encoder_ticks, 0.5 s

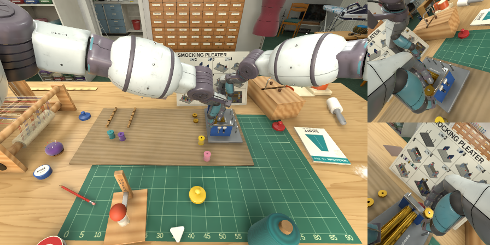R joints 124 38 -121 80 83 -36 34, 908 -210 115, 0 -1 -100, 96 28 0, 34, tips 21 31 153, 34 85 155, 9 86 154. L joints 124 19 -116 98 64 -43 63, 741 -132 115, 0 -1 -100, -84 55 0, 34, tips 22 -31 153, 34 -86 155, 9 -85 154. Torso joints 490. Base. Head 0 41. Camera 193 0 584, 75 0 -66, 0 -100 0
3459,2479,673,2956,2994,1637,2431,34,21,31,153,34,85,155,9,86,154,3458,2263,733,3162,2775,1553,2760,34,22,-31,153,34,-86,155,9,-85,154,490,0,0,2048,2048,2519

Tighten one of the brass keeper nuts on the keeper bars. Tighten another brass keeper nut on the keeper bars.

3449,2485,687,2948,3028,1643,2374,32,21,32,153,34,82,155,9,84,154,3457,2263,733,3162,2775,1553,2760,35,22,-30,153,34,-86,155,9,-85,155,490,0,0,2048,2048,2520
